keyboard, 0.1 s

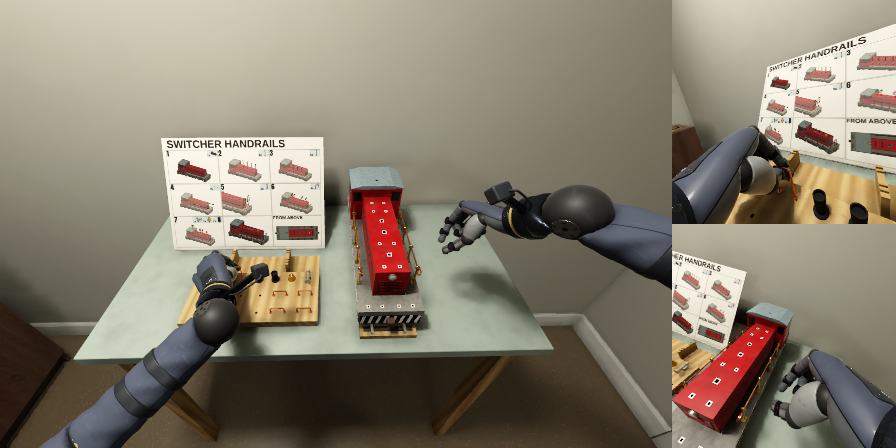R 220 398 405, -42 90 4, -2 -5 100, 4, tips 15 32 125, 16 60 125, 6 43 74, -10 40 66, -21 39 59. L -240 520 442, 8 76 64, 67 44 -60, 0, tips 9 -53 119, 19 -42 122, 6 -46 62, -11 -43 56, -22 -42 51. Base. Camera 1375, 0 65 76, 100 0 0

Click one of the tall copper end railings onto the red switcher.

L> a1 thumb -1 2 0 index 0 -1 0
